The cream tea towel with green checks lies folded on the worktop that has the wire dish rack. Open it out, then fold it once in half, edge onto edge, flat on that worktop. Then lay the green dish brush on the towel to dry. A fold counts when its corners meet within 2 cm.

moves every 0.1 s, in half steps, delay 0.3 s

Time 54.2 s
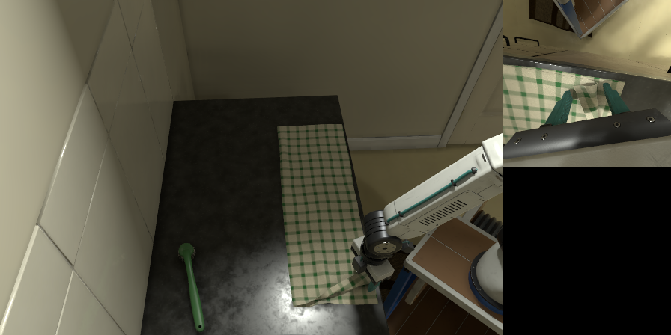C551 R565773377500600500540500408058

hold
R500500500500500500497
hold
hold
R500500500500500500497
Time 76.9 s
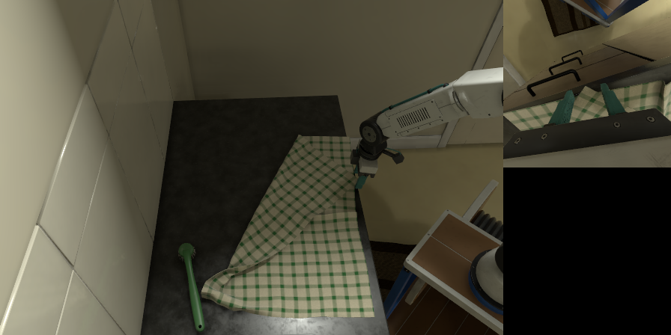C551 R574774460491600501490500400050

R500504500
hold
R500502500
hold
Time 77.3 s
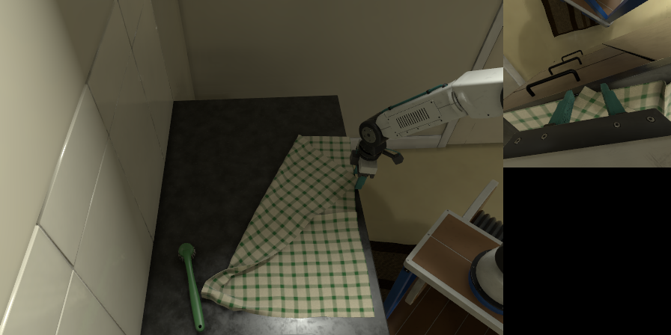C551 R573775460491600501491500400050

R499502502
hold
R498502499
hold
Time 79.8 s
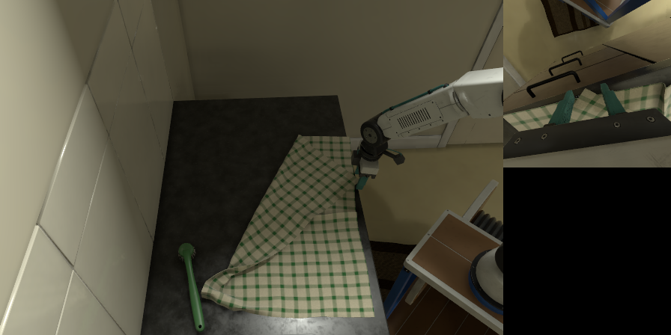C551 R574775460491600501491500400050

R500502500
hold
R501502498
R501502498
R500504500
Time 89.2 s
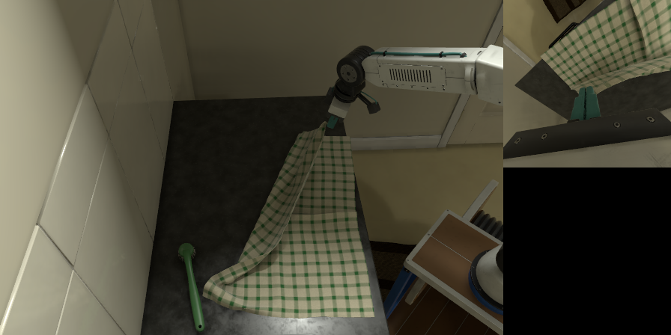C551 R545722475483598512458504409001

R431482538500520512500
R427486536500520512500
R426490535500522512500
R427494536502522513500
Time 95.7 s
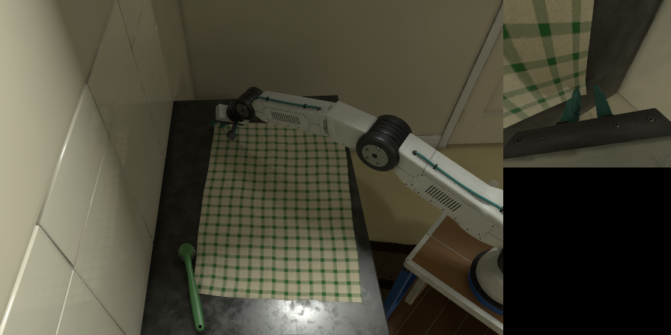C551 R459768521447575539415454474024

R517460491500490488500
R527464486500488484500
R537466478499488483500
R544468473498488485500
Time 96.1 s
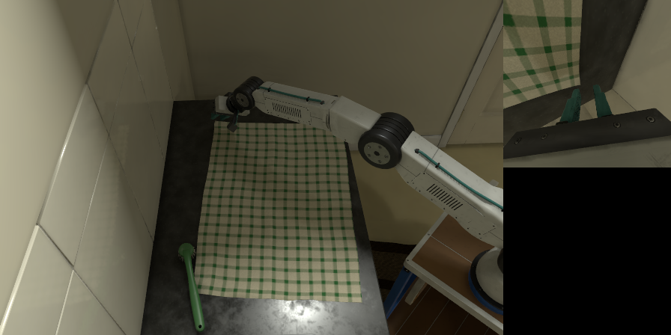C551 R460759521448578535415457471024

R549474473499490486500
R547480477500492488500
R536488479499494490500
R524494487500496493500
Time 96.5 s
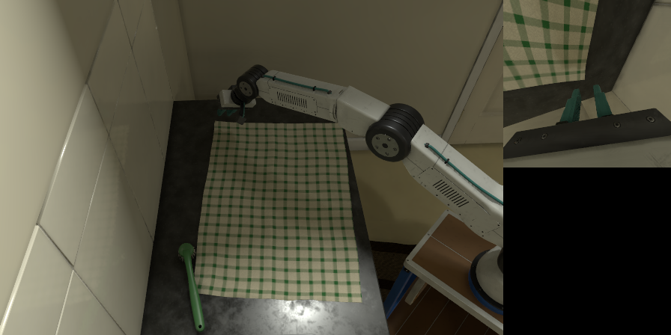C551 R468751516455584531413467463024

R511500493
R504498498
hold
hold
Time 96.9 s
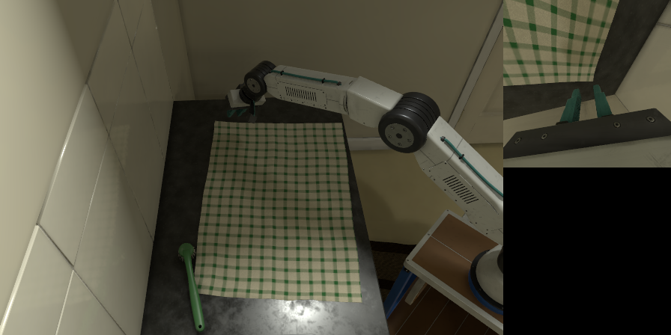C551 R475749512459586529413472460024

R503500502499496497512
R507500504500492496500
R515500506500488493500
R522500506499482490500
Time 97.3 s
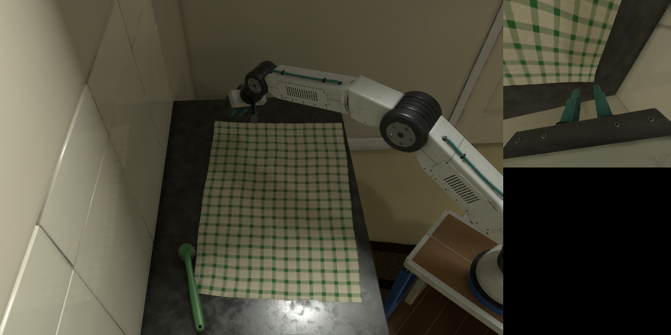C551 R476749512459587529413473459024

R527502509500478488500
R529506510501476487500
R530510508501474487500
R533512508502474485500
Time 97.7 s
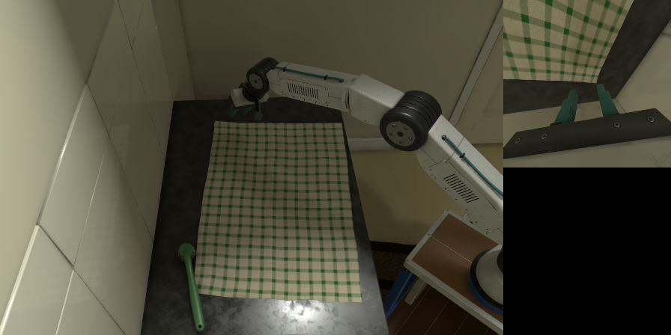C551 R479749514462589524416478450036

R533514508500474484500
R531514507500474484500
R530516508501474487500
R530514508501474487500
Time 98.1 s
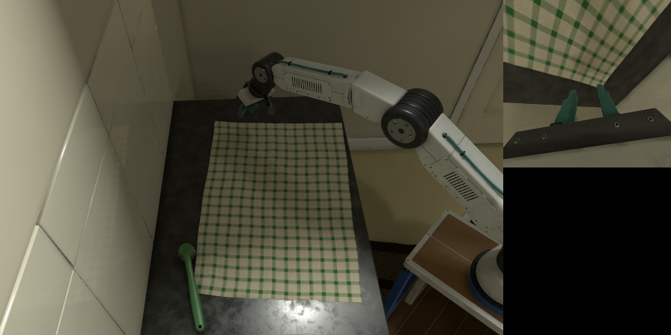C551 R487752516469593517428488432036

R532516510500476484500
R530516508500476484500
R529518510501474487500
R530518508501474487500
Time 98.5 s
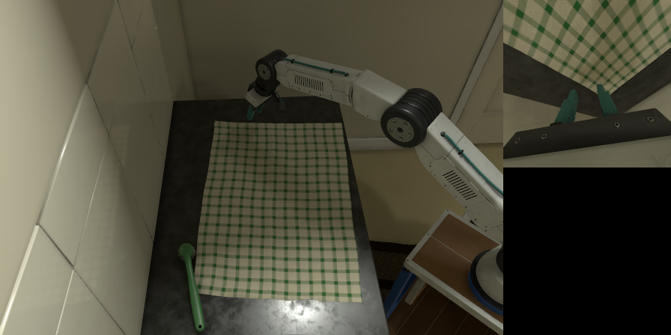C551 R493755517475596513440495420036

R530518508500474484500
R530520508499474486500
R529522506498474487500
R530524504496474488500
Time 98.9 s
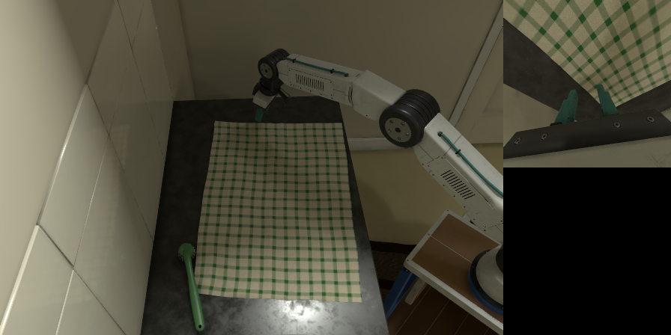C551 R499759519484598509457501410036

R527530505494474487500
R526534506494474487500
R522532506494476490500
R519526507497480493500
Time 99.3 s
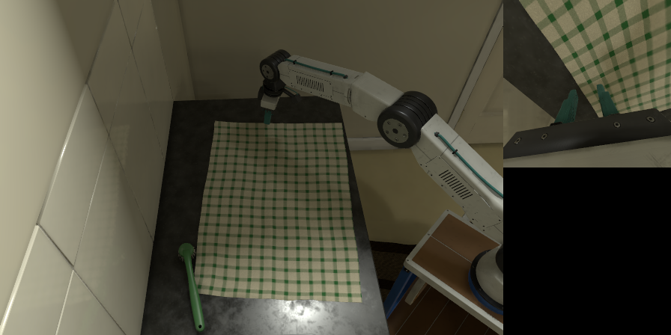C551 R506764521492600504476502403036

R514518504499486495500
R508512502499492495500
hold
hold
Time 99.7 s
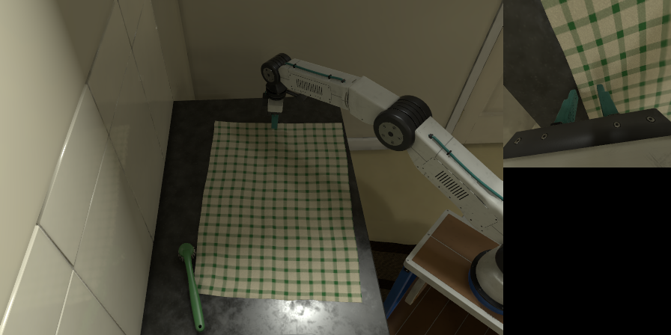C551 R511771522499600500493500400036

hold
hold
R502504497500500500496
R503510495
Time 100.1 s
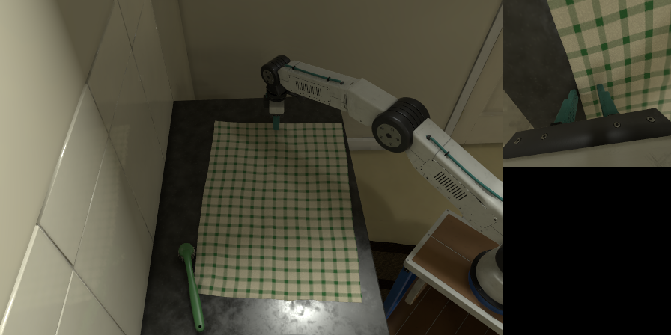C551 R511772522501600500496500400036

R503510495
R503510495499500502506
R502506497
hold
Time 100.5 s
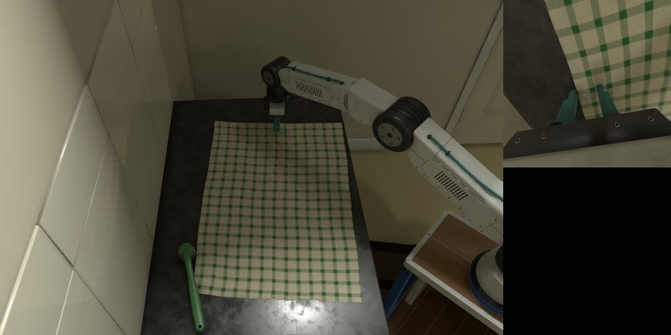C551 R512774521501600500496500400036

hold
hold
hold
hold
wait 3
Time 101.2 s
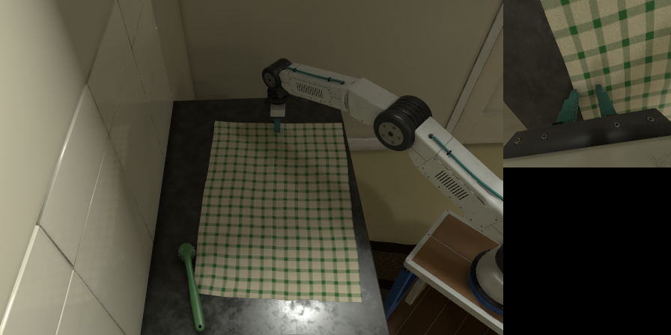C551 R512774521500600499496499400032

R500502500
R500504500
R500504500
R501506498
R501508498
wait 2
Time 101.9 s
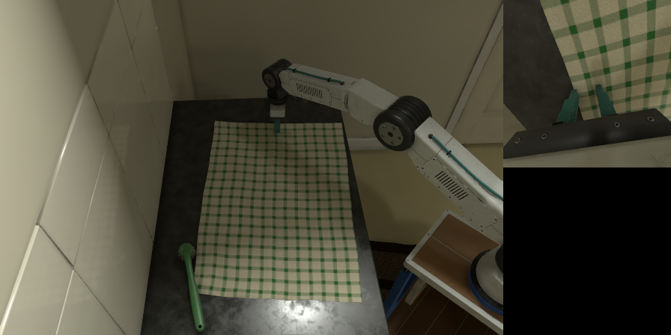C551 R512775521500600500496500400032

hold
hold
hold
R500506500500500500497
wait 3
R501506498498500499497
hold
R501506498500500500497
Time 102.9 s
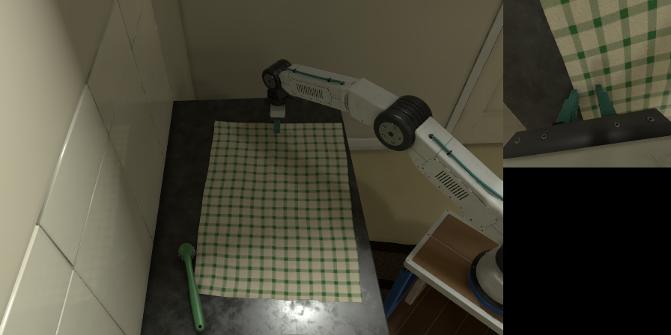C551 R512775521500600500496500400030

hold
R501506498498500499497
hold
R500508500500500500497
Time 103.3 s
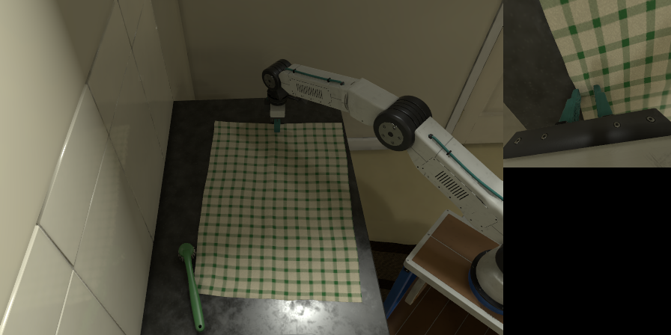C551 R512775521500600500496500400025

hold
R501506498498500499497
hold
R501506498500500500497
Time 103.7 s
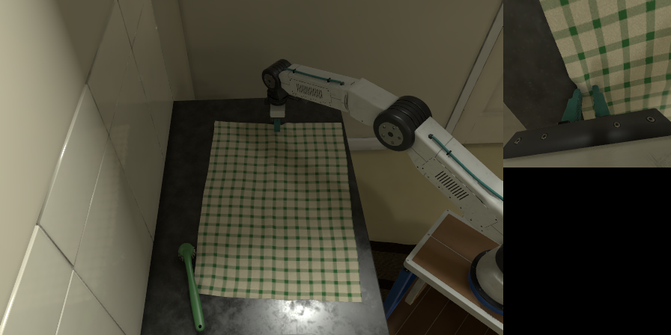C551 R512775521500600501496501400020

hold
R500506500500500500497
hold
R501506498497500501497
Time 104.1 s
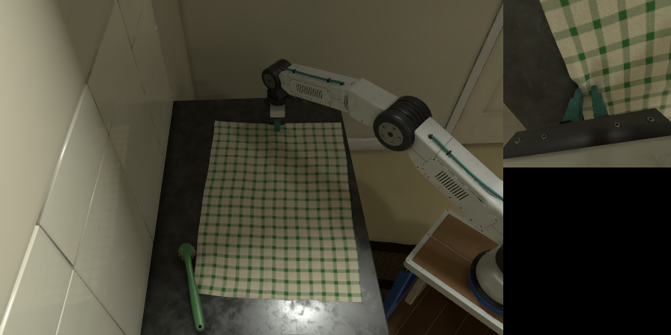C551 R512775521500600500496500400016

hold
R500508500500500500497
hold
R501506498
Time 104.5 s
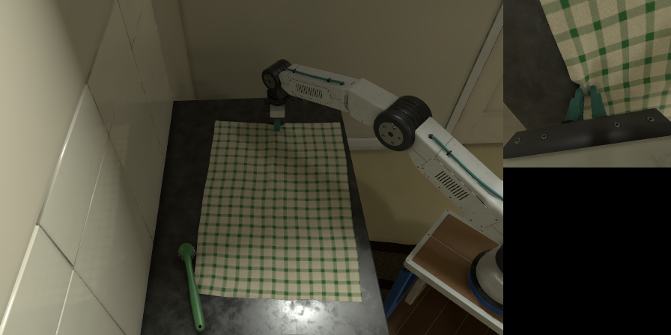C551 R512775521500600500496500400013

hold
R500506500498500499497
hold
hold
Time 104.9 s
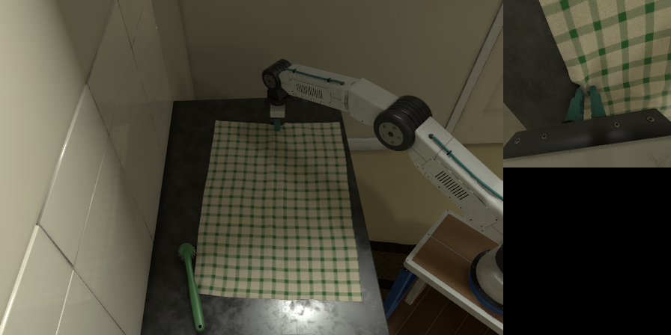C551 R512775521500600500496500400012

R503506499
hold
hold
hold
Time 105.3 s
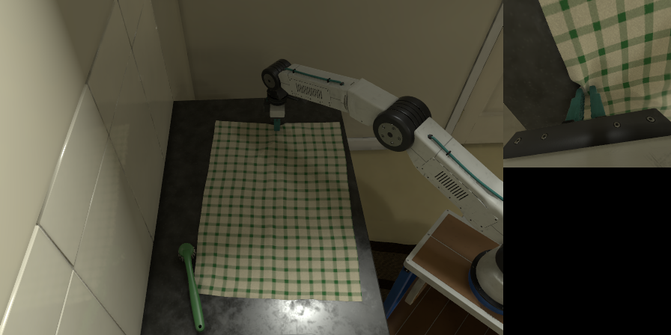C551 R512775521500600500496500400012

R500506500500500500494
R500506500500500500494
R501506498500500500494
hold
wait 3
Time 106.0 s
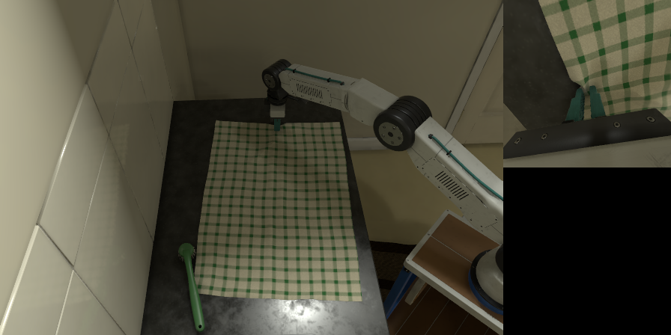C551 R512775521500600500496500400011

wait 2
R500500500
hold
R501500498
R501496498
R500492500
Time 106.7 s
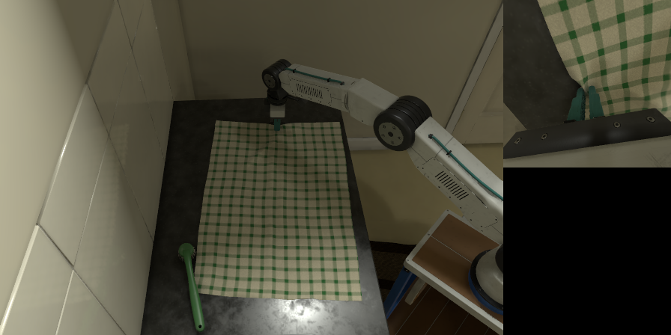C551 R512775521500600500496500400009

R501490503
hold
hold
hold
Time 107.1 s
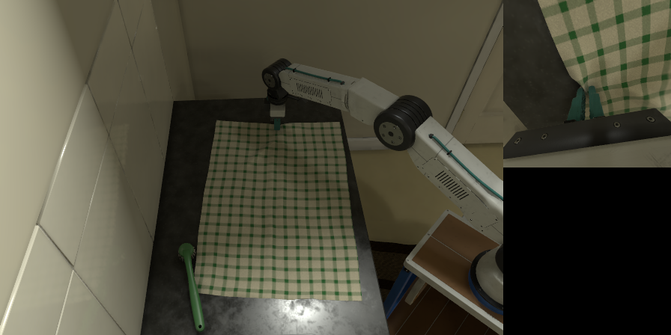C551 R512774521500600500496500400007

R500504500
hold
R499504502502500501490
R496502507503500502500
R493502512507498504500
R488502516510496506500
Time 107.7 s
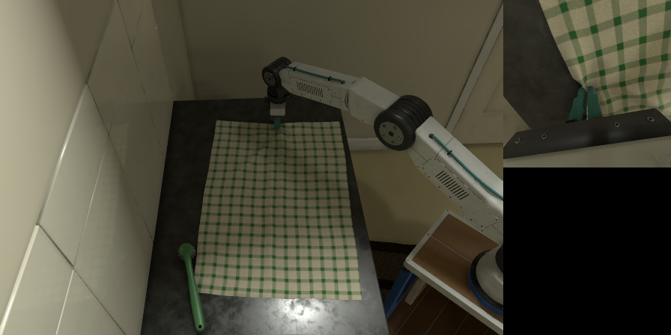C551 R512773521500600500496500400005

R485502521512496507500
R483504525514496508500
R480502525515496509500
R477502526515496509500
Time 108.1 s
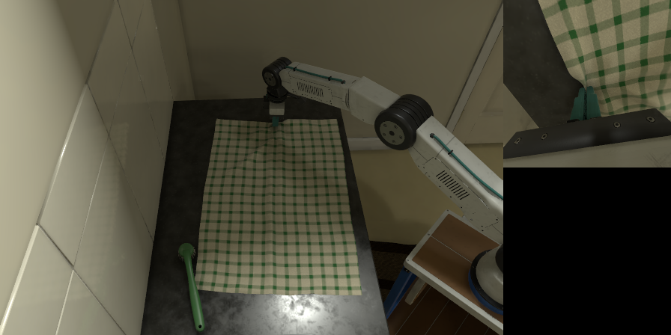C551 R509773525495600507498507400002

R476502525516496507500
R477500523515494506500
R477500523515494506500
R477500523515494509500
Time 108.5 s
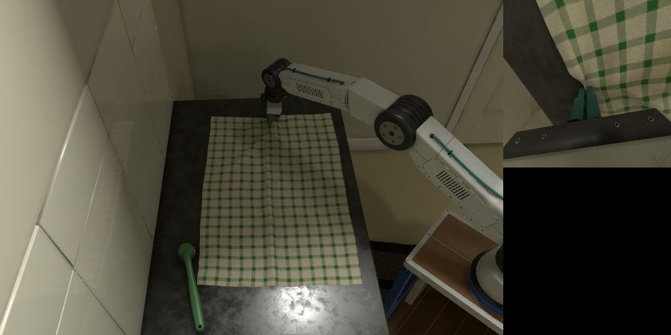C551 R505773530489598518500518402002

R478500522514494508500
R482500519511496504500
R486500512510498503500
R490500508505498503500
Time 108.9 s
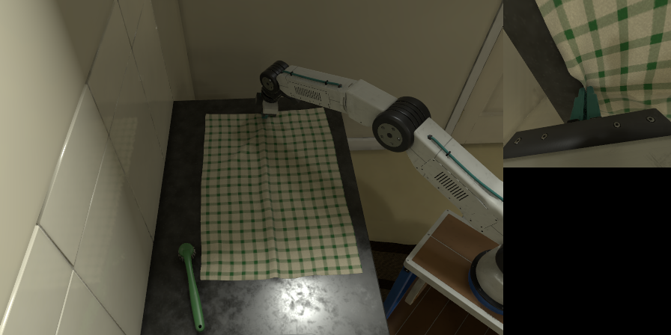C551 R500773535482595527503528404002

R494500506
R498502503502500501500
hold
hold
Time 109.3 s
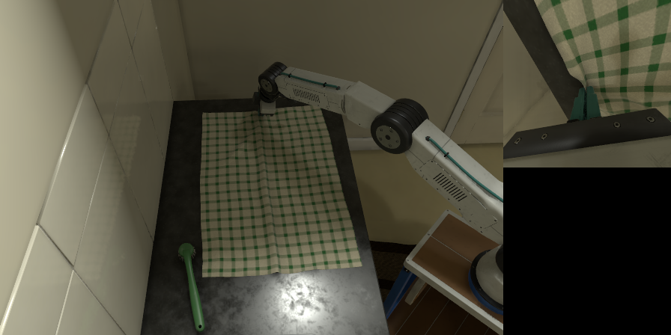C551 R497773537480593531504532405002

R500500500
R501498498
R500494493503500499500
R498486487504502498500
R501478479508502495500
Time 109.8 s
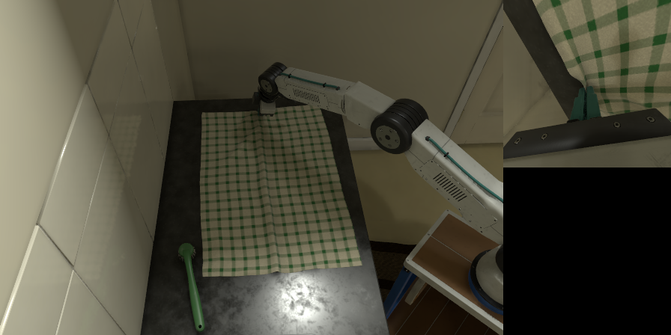C551 R497773537480593531504533406002

R502472473512504496500
R504466465515504495500
R507466457516504493500
R507466453516502493500
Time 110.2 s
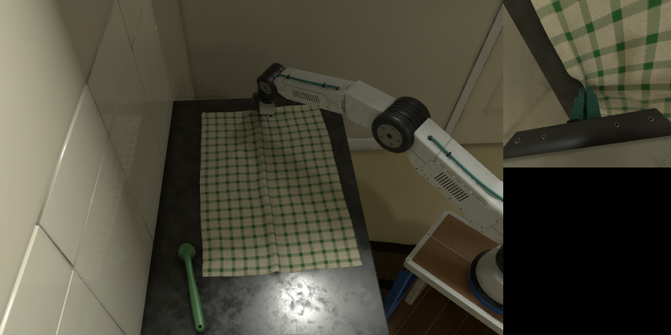C551 R497769534482592536504537407002

R504470451516502493500
R504472446516502493500
R503474444515502495500
R508478444512502496500
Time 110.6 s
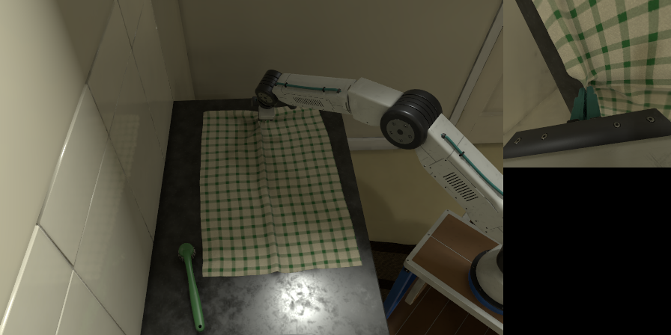C551 R498762525487587547503548412002

R509482442510500494500
R506482443510500494500
R505482445509502496500
R507488446509500496500
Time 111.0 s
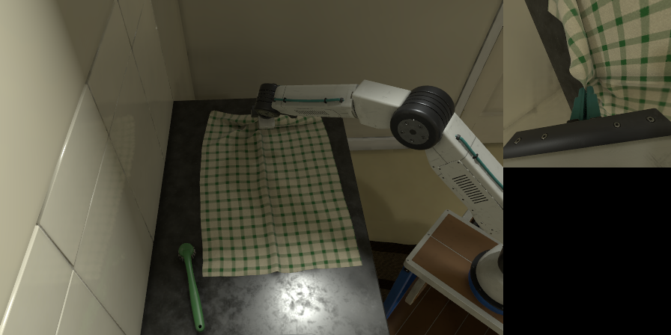C551 R499757512491582556504557418002

R508492444509500496500
R506494443507500497500
R507492441504500498500
R508490440503500499500
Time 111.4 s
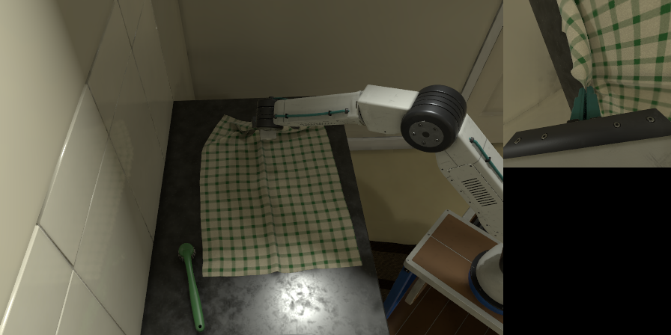C551 R501754500493578562506563422002

R505488438
R504492439502502501500
R505496440503502499500
R504496439503500499500
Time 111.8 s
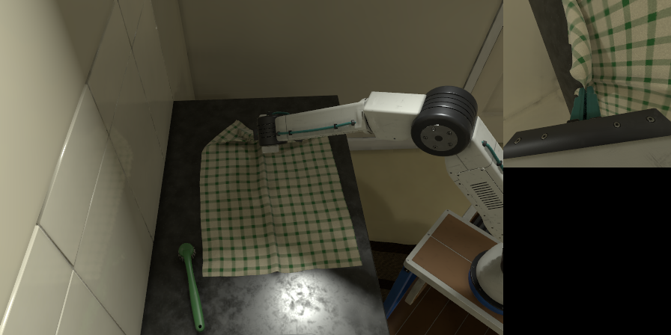C551 R502752487494576565507565424002

R503494441
R503494441
R504496439
R506496439
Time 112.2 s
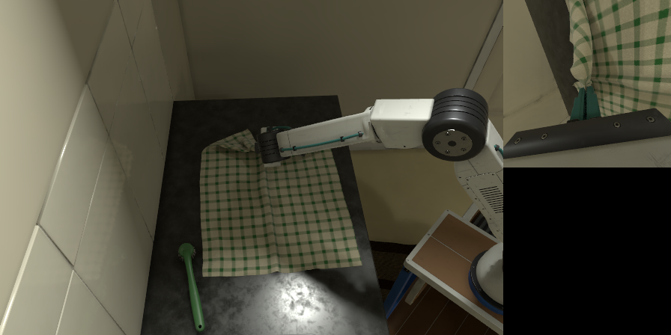C551 R503750473494575566507567426002

R507496441
R509498450
R507500457
R505500468
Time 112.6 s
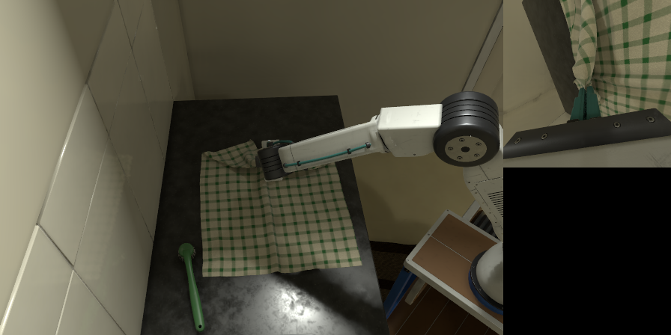C551 R504750460494575566507567426002

R502498478
R502498489
hold
hold
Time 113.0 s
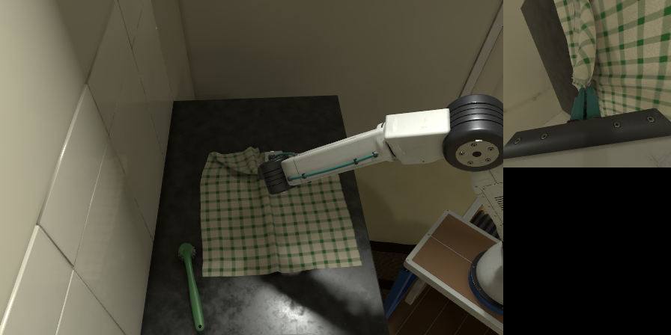C551 R505749451494575566507567426002

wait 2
R500500493
R499500483
R502500473
R504502465
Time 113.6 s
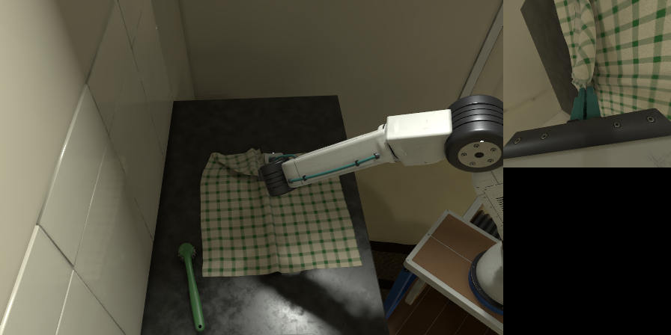C551 R505749450494575566507566425002

R505502456
R506502448
R507506446
R504510446502500501500
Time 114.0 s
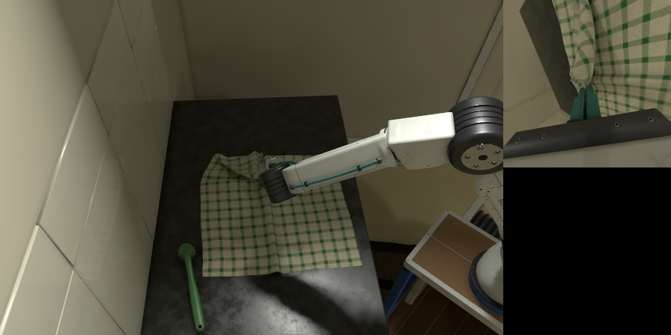C551 R506750444494575566506566426002

R506510448
R507512449
R506512450
R506514450
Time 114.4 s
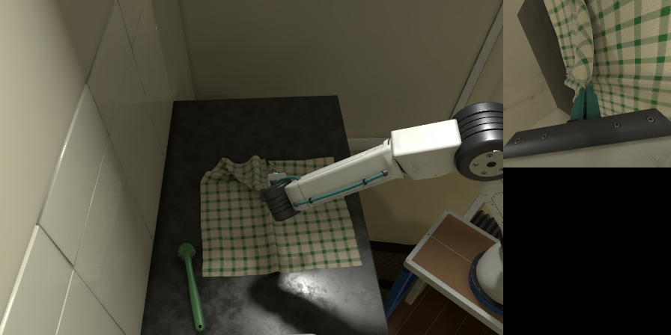C551 R507752430494574567506567426002

R506518450
R505522452
R504522454
R506524455
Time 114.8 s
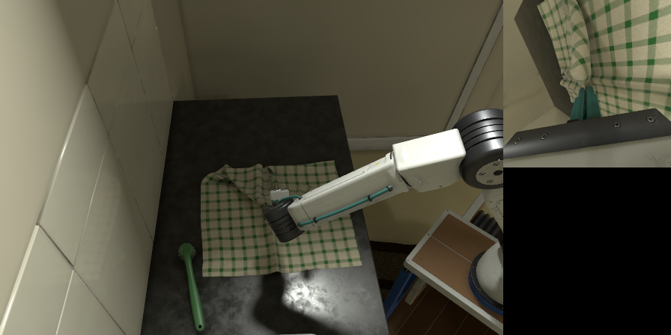C551 R508754420494574567506567426002

R504528454
R503530455
R502528462
R501524470
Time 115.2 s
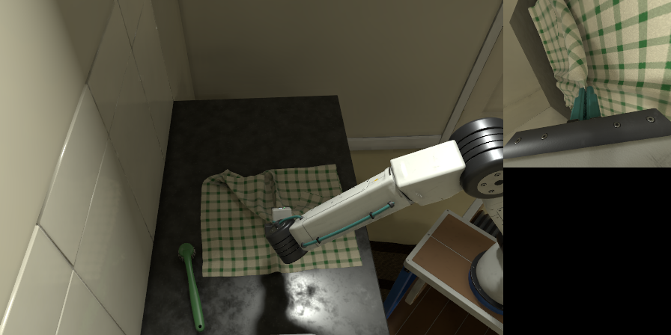C551 R509760410494574567506567426002

R501520479
R501514487
R500506493
R501502498
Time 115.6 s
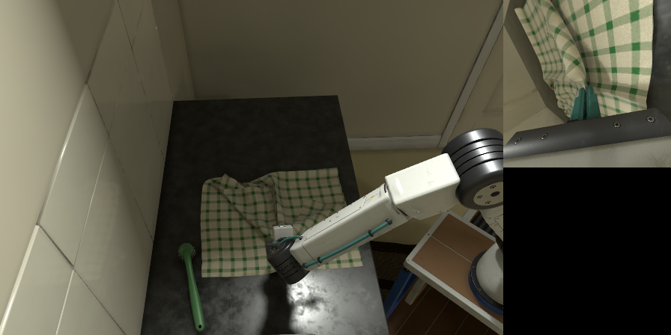C551 R510766402494574567506567426002

hold
hold
hold
hold
